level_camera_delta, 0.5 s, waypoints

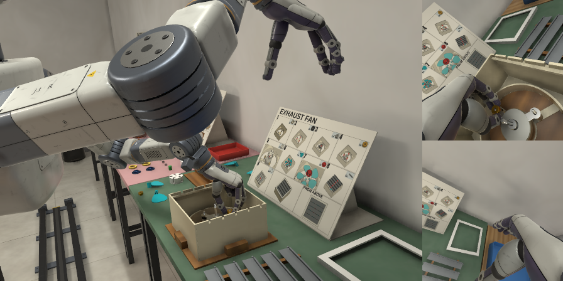R 154 86 677, 0 100 0, 98 0 17, 96, tips 15 -12 123, 21 106 124, 4 106 125, -13 107 122, -28 104 102. L 15 484 911, 3 100 -4, -99 4 11, 11, tips 13 -29 124, 24 -55 126, 6 -56 125, -10 -40 66, -22 -39 59. Base. Camera 1346, -2 29 96, 100 8 0

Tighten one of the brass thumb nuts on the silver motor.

R499500500t500500500 L499500499505514499489t503484495i498509496m499508496r500500494l501499496 B500500500
